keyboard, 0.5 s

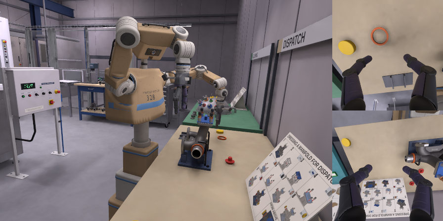R 66 170 817, 0 100 0, 40 0 92, 73, tips 0 -45 146, 0 44 147. L 399 408 1423, -1 100 0, -40 0 -92, 75, tips 0 46 146, 0 -46 147. Base. Camera 523, 1 22 98, 100 -4 0

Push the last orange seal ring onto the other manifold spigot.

L> d37 f40 w9
